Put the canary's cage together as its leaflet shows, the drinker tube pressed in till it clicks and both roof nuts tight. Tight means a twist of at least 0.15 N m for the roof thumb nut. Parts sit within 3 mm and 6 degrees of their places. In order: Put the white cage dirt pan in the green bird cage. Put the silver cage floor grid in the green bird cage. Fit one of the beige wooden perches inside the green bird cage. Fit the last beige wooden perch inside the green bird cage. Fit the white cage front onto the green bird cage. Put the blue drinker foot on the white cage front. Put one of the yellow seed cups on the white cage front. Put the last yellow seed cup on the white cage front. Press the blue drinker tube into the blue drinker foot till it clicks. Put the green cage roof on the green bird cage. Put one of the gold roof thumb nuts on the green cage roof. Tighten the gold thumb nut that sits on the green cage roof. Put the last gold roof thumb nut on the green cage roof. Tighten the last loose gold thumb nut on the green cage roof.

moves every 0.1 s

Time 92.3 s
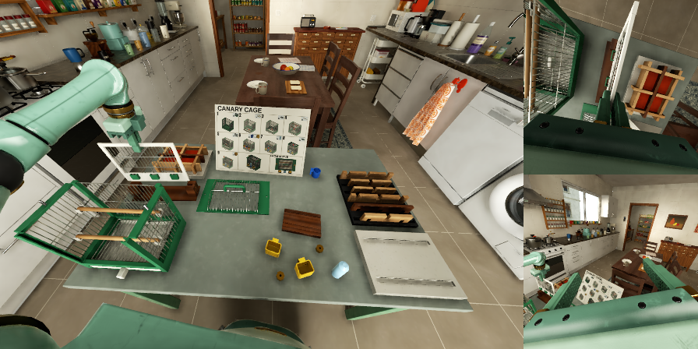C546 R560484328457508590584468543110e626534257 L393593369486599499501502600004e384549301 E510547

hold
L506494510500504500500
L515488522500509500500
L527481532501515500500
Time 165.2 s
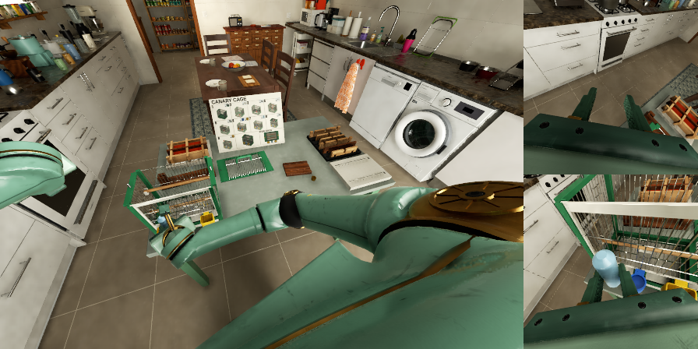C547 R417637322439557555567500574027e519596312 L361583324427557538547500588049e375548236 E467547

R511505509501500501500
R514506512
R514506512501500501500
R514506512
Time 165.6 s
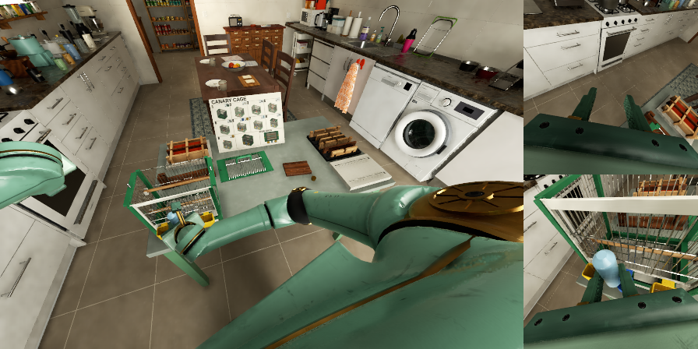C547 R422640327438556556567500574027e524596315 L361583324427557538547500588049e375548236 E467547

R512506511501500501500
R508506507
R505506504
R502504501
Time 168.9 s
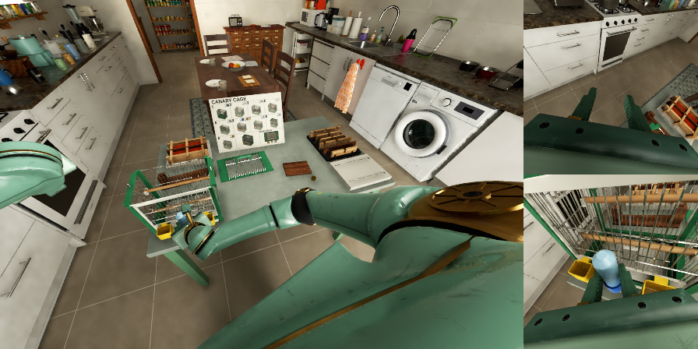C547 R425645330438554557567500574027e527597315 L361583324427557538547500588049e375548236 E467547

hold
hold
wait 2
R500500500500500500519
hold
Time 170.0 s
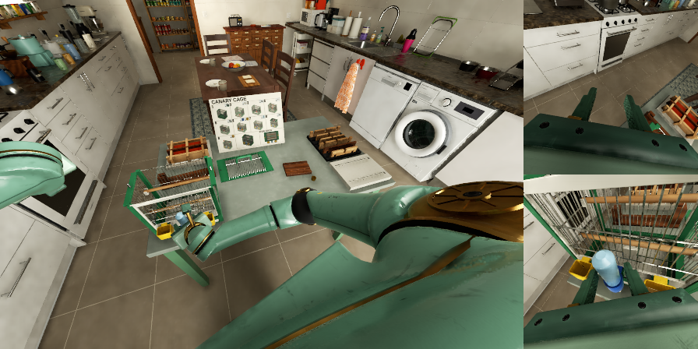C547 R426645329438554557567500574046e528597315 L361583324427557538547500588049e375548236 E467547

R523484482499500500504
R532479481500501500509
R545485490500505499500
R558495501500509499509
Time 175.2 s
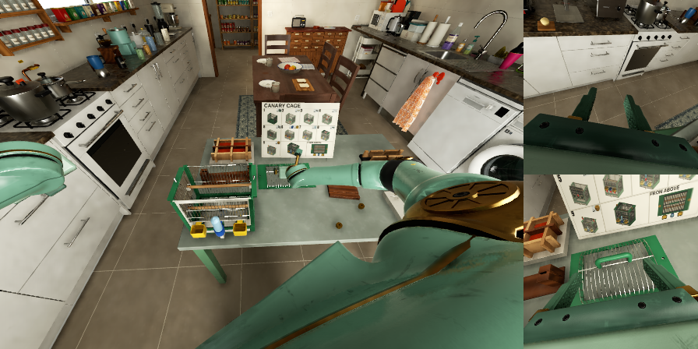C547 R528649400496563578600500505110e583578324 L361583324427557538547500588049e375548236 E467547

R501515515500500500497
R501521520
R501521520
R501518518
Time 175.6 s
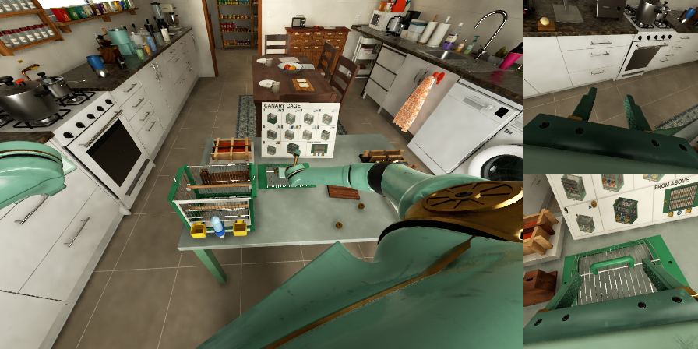C547 R528657407496563578600500505107e576582325 L361583324427557538547500588049e375548236 E467547

R500513516
R499510513
R500507510
R500504505
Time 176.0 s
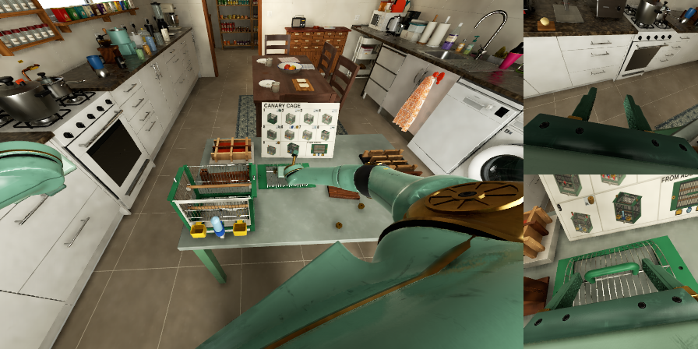C547 R528662413496563578600500505107e569584326 L361583324427557538547500588049e375548236 E467547

hold
hold
R501499500500500500460
R501499500500500500460
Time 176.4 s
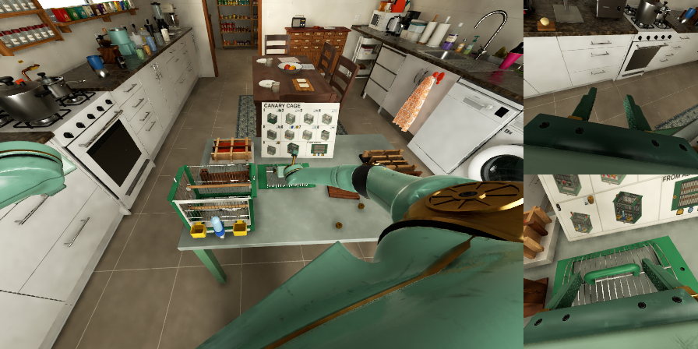C547 R528662413496563578600500505105e568585327 L361583324427557538547500588049e375548236 E467547

R500499500500500500460
R500499500500500500490
R500499500500500500490
R500499500500500500490
R500498499
R500492499
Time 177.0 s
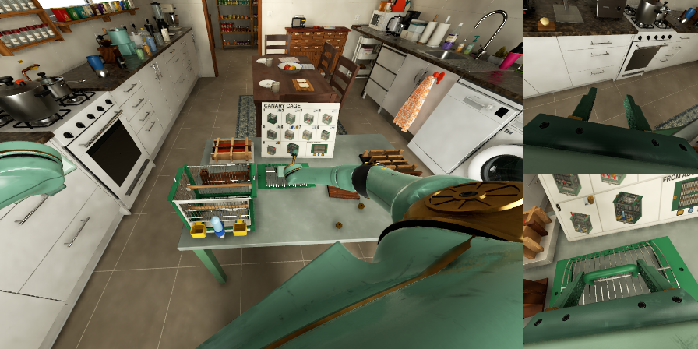C547 R528662413496563578600500505090e568584327 L361583324427557538547500588049e375548236 E467547

R501484499
R500478500
R500477500
R500481500
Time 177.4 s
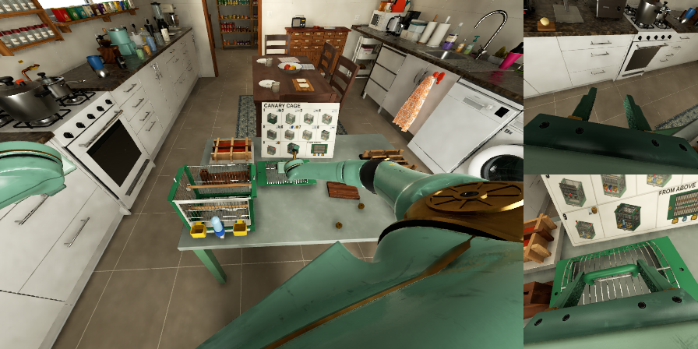C547 R528655413496563578600500505090e573581328 L361583324427557538547500588049e375548236 E467547

R500486500
R500492500
hold
hold
hold
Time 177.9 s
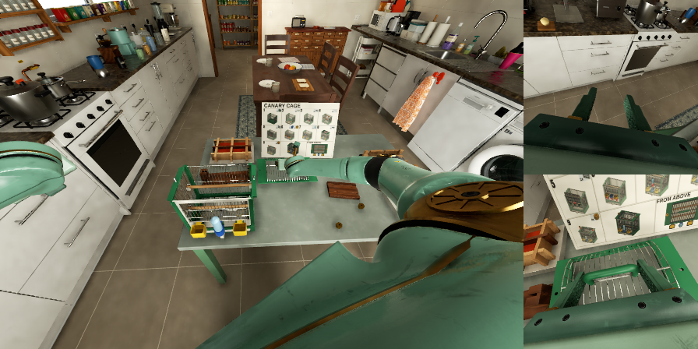C547 R528651413496563578600500505090e575579328 L361583324427557538547500588049e375548236 E467547

R503487501 L494499496500506500500
R505473502 L486499493500513500500
R505457503 L478499488500520500500
R500447502 L475499485500525500500
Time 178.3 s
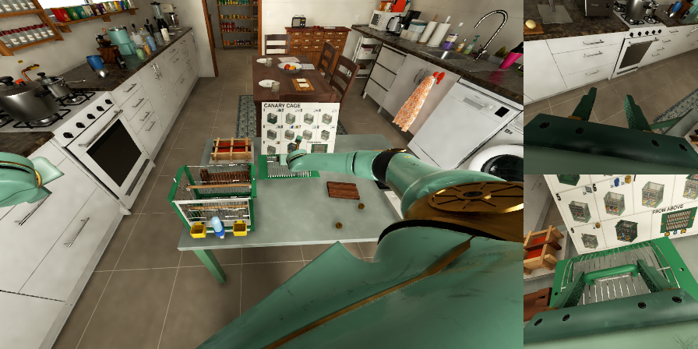C547 R529642414496563578600500505090e579574329 L356583322435558549560500580049e371547226 E467547

R490442502 L476499485500525500500
R479442501 L479499487501522500500
R469446500 L484499491501517500500
R463449497 L489499493501512500500
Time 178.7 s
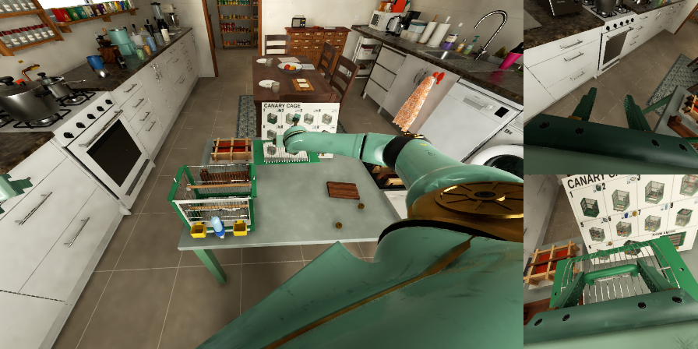C547 R522618415496563578600500505090e581566332 L348583317452558567581500558049e367545209 E467547

R459452493 L495499496
R458454488e478492513 L498499498500502500500
R458457480
R460459472
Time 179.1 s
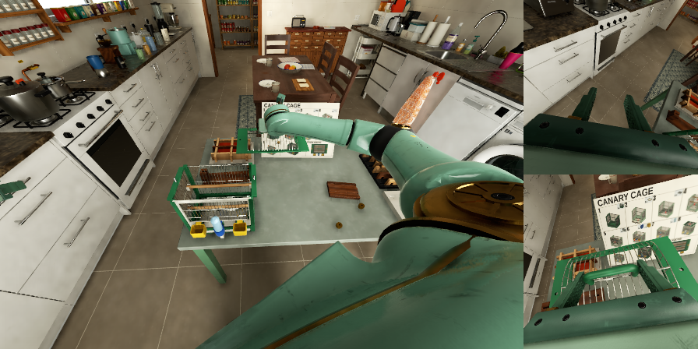C547 R505599410496563578600500505090e573563337 L346582316456557569585500553049e367545206 E467547

R462464464
R463470458
R464478454
R465484454
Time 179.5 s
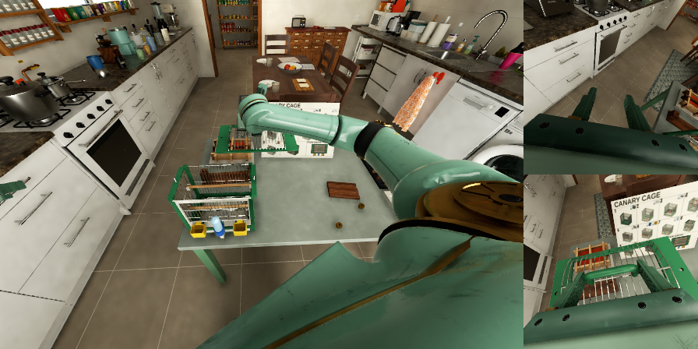C547 R490587393496563578600500505090e563563339 L346582316456557569584500553049e367545206 E467547

R469489458
R475493464
R482496473
R487498482
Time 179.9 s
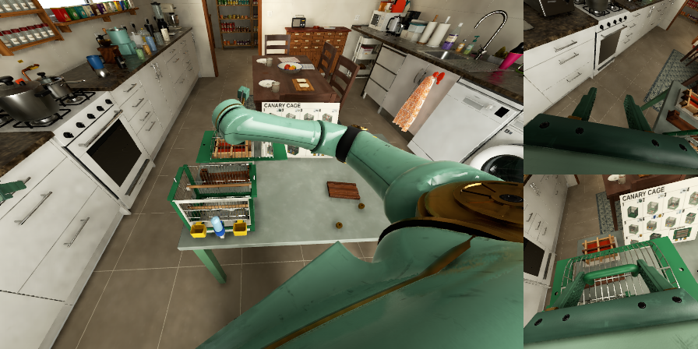C547 R480584379496562578600500505090e552567340 L346582316456557569584500554049e367545206 E467547

R493499491 L501499500
hold
hold
hold
B497498500
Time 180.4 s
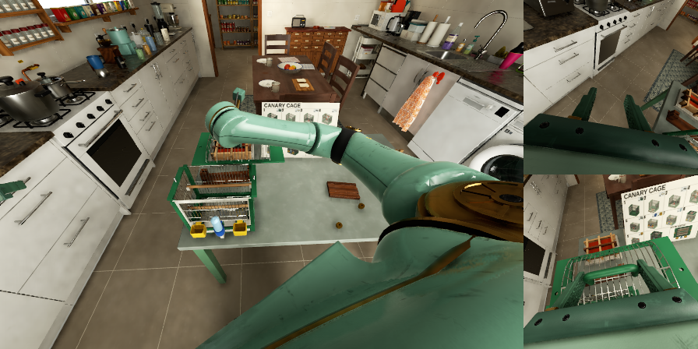C547 R478584376496563578600500505090e549567340 L346582316456557569584500553049e367545206 E467547

R500499499 B488494500
B476488501
B465483501
B457479500
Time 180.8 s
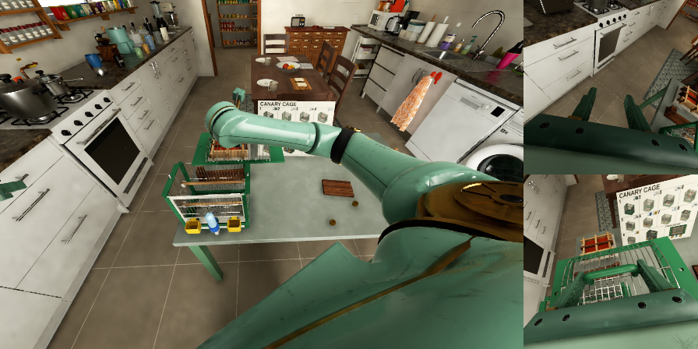C547 R478584376497563578600500504090e550567339 L347583316456558569585500553049e368545206 E467547

B454477500
B455478501
B461481501
B470486500
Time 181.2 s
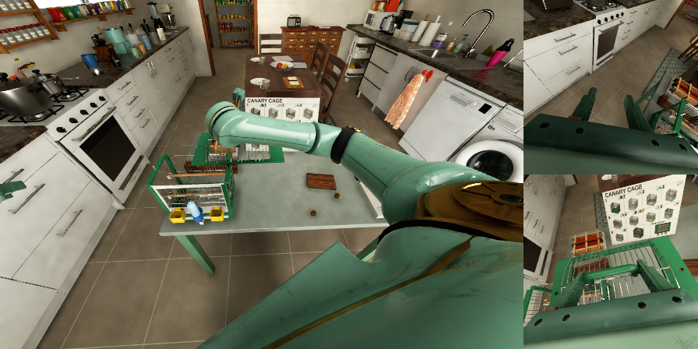C547 R477584376496563578600500505090e549567340 L346582316456557569584500554049e366545206 E467547

B483491500
hold
hold
hold
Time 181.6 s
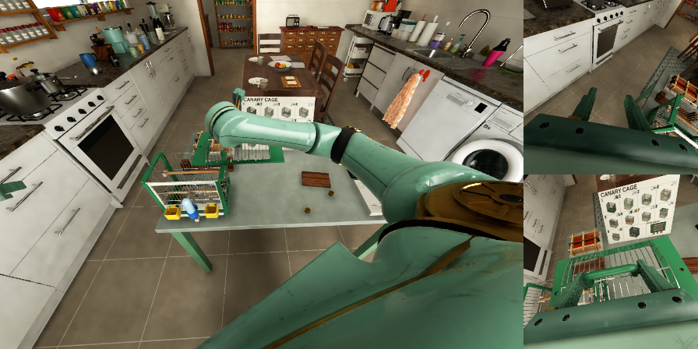C547 R478584376496563578600500505090e549567339 L347582316456557569584500554049e367545206 E467547

hold
hold
hold
hold
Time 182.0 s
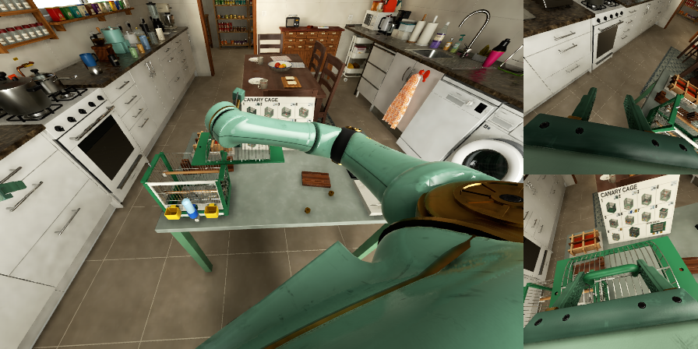C547 R478584376496563578600500505090e549567340 L346582316456557569585500553049e367545206 E467547

hold
hold
hold
R492500492
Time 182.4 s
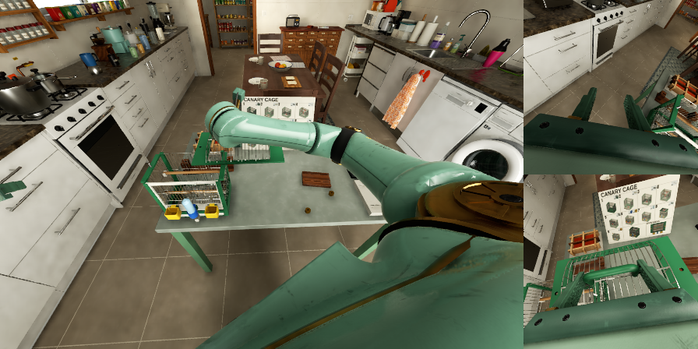C547 R478584376496563578600500505090e549567340 L346582316456557569584500553049e367545206 E467547

R482501484
R471502475
R462503470
R456504468501500500500
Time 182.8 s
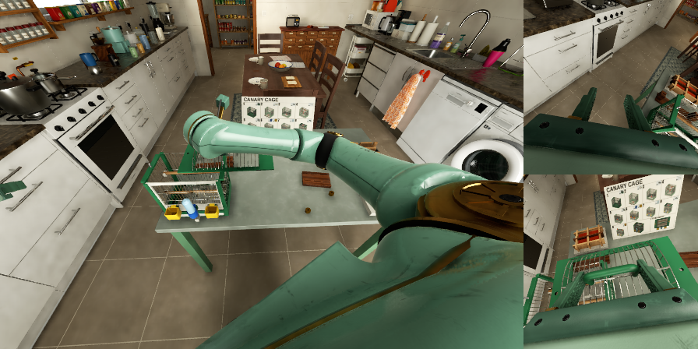C547 R467585367497563578600500504090e537570338 L346582316456557569584500554049e367545206 E467547

R452503468
R451503468
R451502468
R454504467501499500500
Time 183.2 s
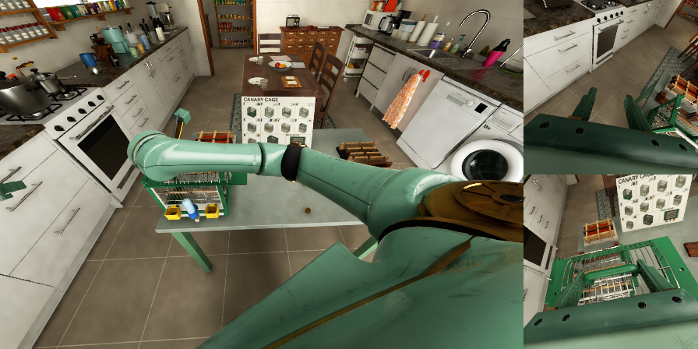C547 R446587355497562578600500504090e515572330 L347582316456557569584500554049e367545206 E467547

R458506466
R467508469
R475509473
R483508481500500500500
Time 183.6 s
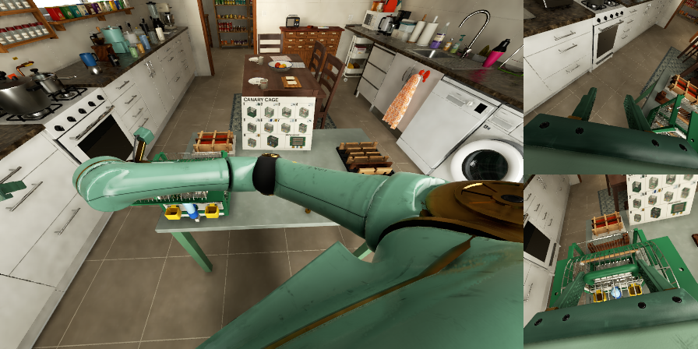C547 R432590342497561579600499504090e501572320 L347582316456557569584500554049e367545206 E467547

R489505487
R494502493
hold
hold
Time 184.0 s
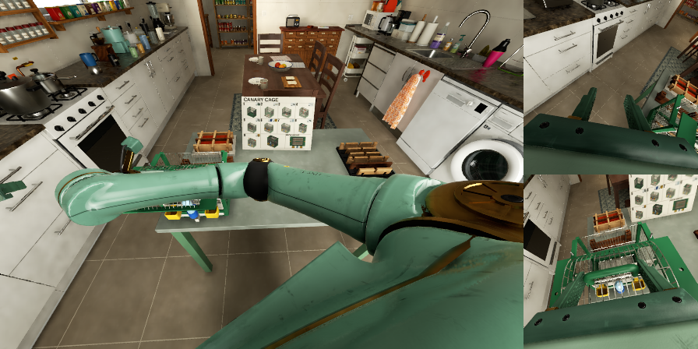C547 R428592339497562579600499504090e497572317 L347582316456557569584500553049e367545206 E467547

hold
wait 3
R501499500
R502499500
hold
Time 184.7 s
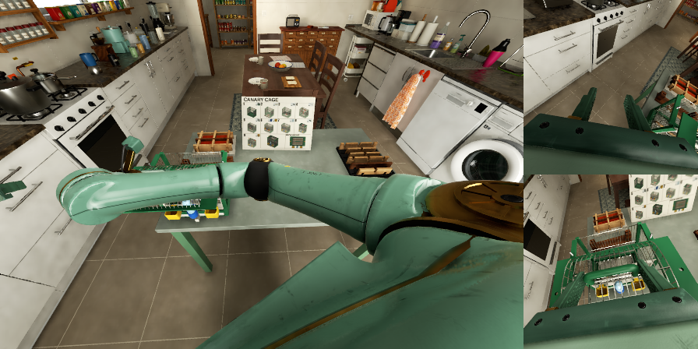C547 R429592339497562579600499504090e497572317 L347582316456557569585500553049e367545206 E467547

hold
hold
R500500510
R500500521
R500500530
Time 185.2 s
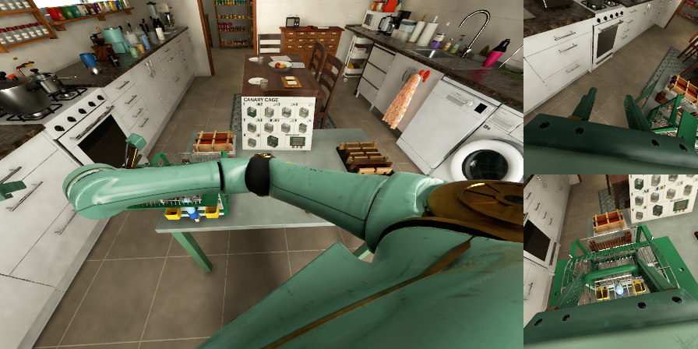C547 R429592342498561579600499504090e498570320 L347582316456557569584500553049e367545206 E467547

R500501533500500501500
R500501535
R500501535500499501500
R499500534
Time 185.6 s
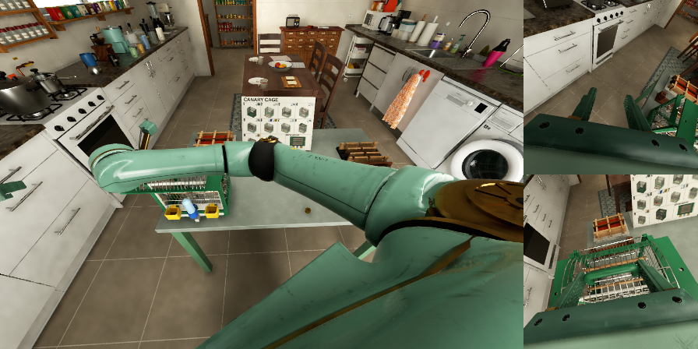C547 R428593357497562579600500504090e501564325 L347582316456557569584500553049e367545206 E467547

R500501534
R500502529
R500503524
R500505517500500501500
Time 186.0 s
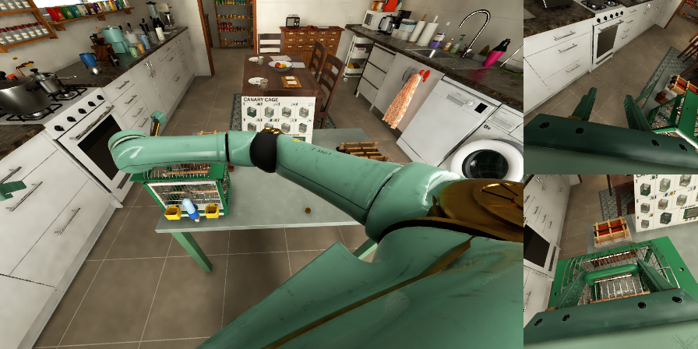C547 R428594370496562579600500504090e502560327 L347582316456557569584500553049e367545206 E467547

R500506512
R500504506
hold
hold
hold
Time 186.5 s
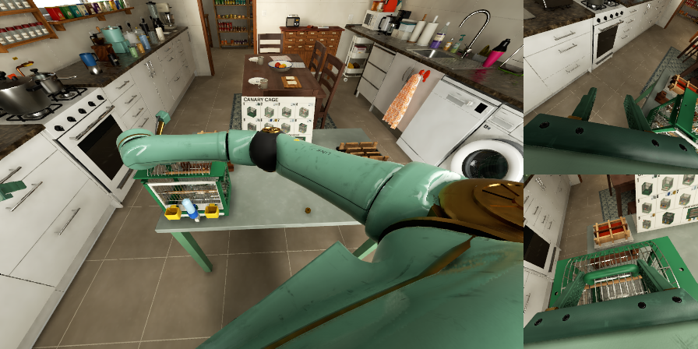C547 R428596373496562579600501504090e502560327 L347582316456557569585500553049e367545206 E467547

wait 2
R500501499
R499504499500500499500
R499505499
R499505499
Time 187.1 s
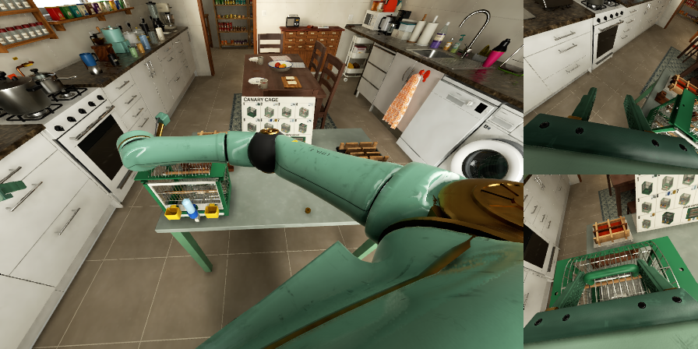C547 R427598373497562579600500504090e501560326 L347582316456557569584500553049e367545206 E467547

R499505499
R500505499
R500505500
R501505500
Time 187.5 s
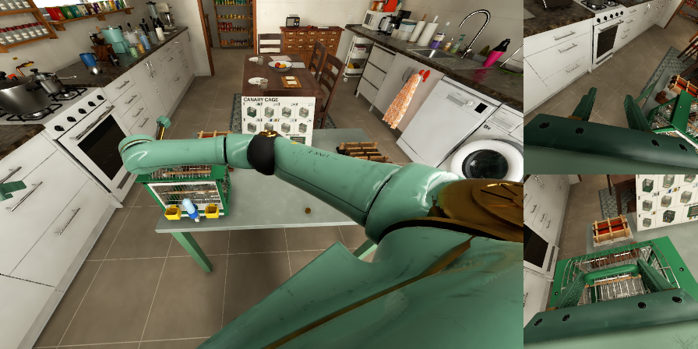C547 R427600373497562579600500504090e501561326 L347582316456557569584500553049e367545206 E467547

R501504499
R501504499
R500505500
R500505500
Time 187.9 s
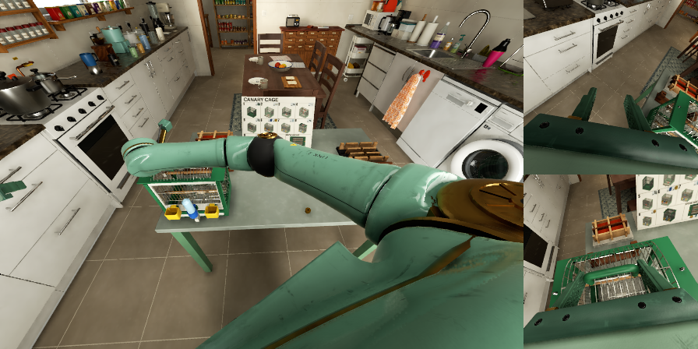C547 R427602373497562579600500504090e501562325 L347582316456557569585500553049e367545206 E467547

R500505499
R501505499
R501506500
R501499500
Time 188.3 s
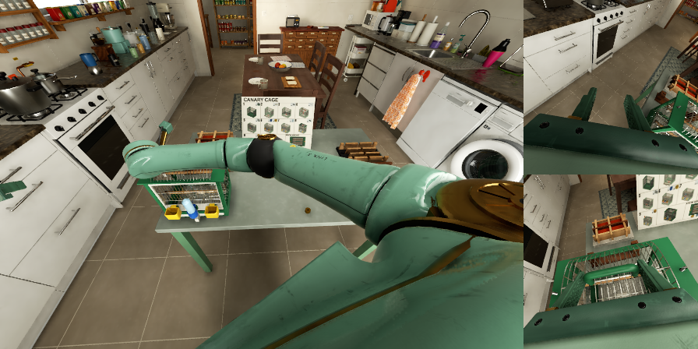C547 R427603373496561579600500504090e500563325 L346582316456557569584500553049e367545207 E467547

hold
hold
hold
hold
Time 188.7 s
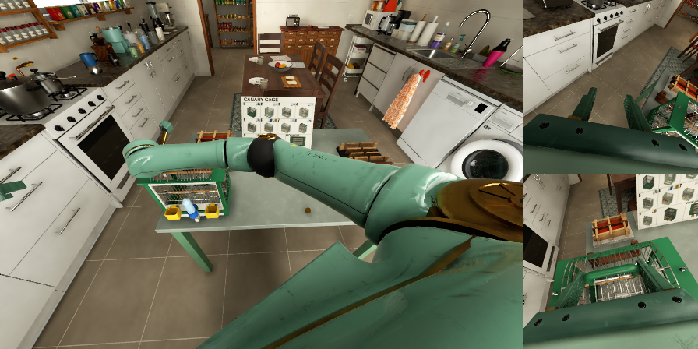C547 R427603373496562579600500504090e501563325 L347582316456557569585500553049e367545206 E467547

hold
R500500499499501499518
hold
R500500499500500500500
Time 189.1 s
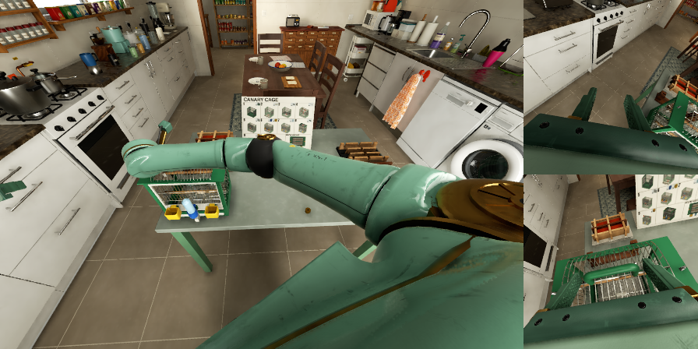C547 R427603373498562578600500504108e500562325 L347582316456557569584500553049e367545206 E467547

R501499500
R502495496
R501487488
R502478479
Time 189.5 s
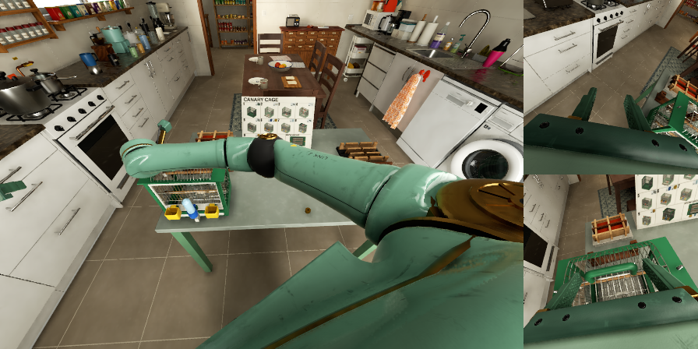C547 R427601371497562578600500504108e501562325 L347582316456557569585500553049e367545206 E467547

R505470473
R520470477499501500494
R542477487499502499500
R560487499499503499495e546517520
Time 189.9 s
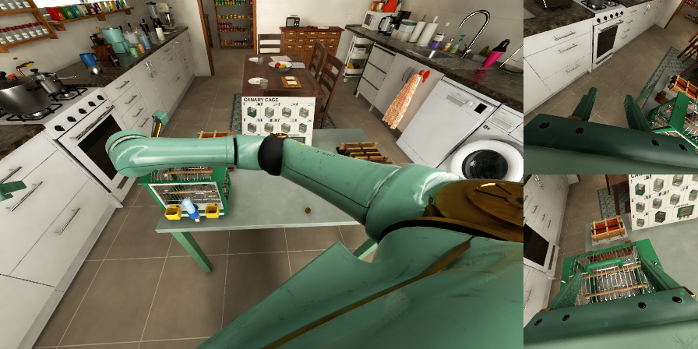C547 R436590362497563578600500503102e508565330 L347582316456557569585500553049e367545206 E467547

R567495506498505500500e552518519
R568503511497507500495e552517514
R566511515496509499500e551515510
R565517515494513500495e550503510
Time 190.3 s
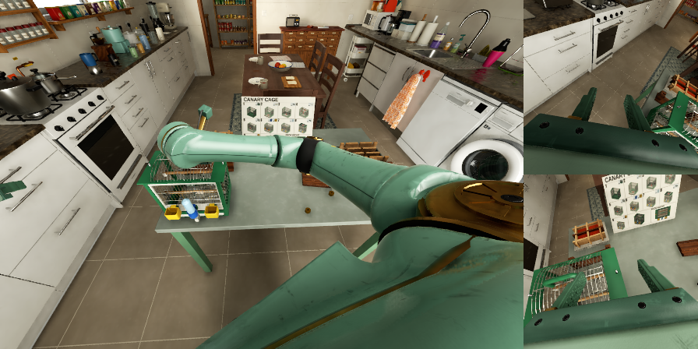C547 R463590366503566576600501496092e530572336 L347582316456557569585500553049e367545206 E467547

R566523513492518501500e549485514
R565528507490523503496e545470516
R563533500487529504500e539463515
R562535494485533506495e536474508
